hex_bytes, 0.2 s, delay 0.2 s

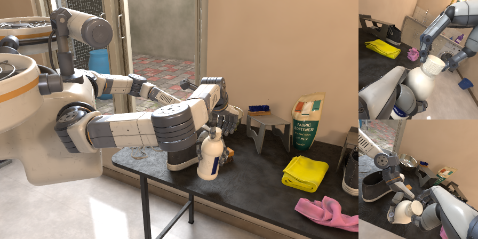R 114 481 920, -10 99 7, 56 0 83, 29, tips 15 26 124, 21 73 125, 4 68 125, -12 65 122, -28 67 109. L 97 580 919, -14 49 -86, -99 -10 10, 55, tips 15 -14 124, 21 -84 126, 4 -82 125, -13 -87 121, -27 -88 110. Camera 711, -1 43 90, 100 2 0

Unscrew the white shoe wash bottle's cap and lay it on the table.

80E802781800800800D9F800800800800800800800800800800800800800800800800800800800800800967800800800800800800800800800800800800800800800
